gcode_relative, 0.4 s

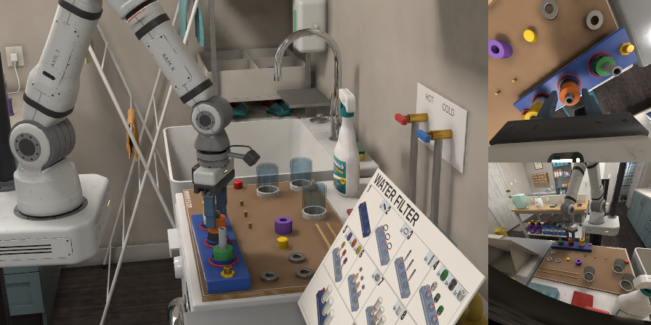R 438 -145 101, 0 0 -100, -39 -92 0, 48. Base. Camera 450 -1549 708, 3 94 -33, 100 -5 -3

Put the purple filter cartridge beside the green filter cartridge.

G91 G1 X2.6 Y1.8 Z44.4
